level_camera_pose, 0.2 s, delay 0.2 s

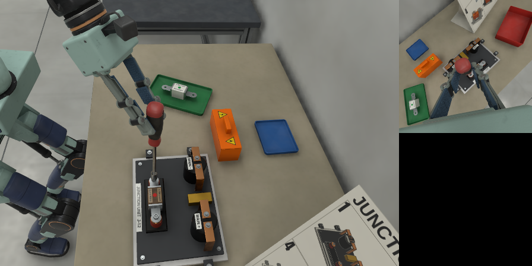R -54 425 379, 48 84 -25, -37 -7 -93, 33. Camera 674, 7 77 63, 100 -9 0
R487606345548584475463493407033

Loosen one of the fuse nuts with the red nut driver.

R486606344548584475463493407000
